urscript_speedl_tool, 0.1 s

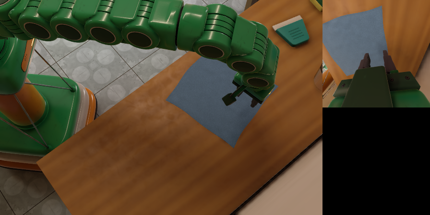R 211 990 436, 4 100 7, 75 1 -66, 40. Camera 1073, -3 92 38, 100 4 0

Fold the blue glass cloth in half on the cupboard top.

speedl(in_tool([0.076, 0.051, 0.094, -0.03, -0.04, -0.24]), a=5)
rq_move(146)
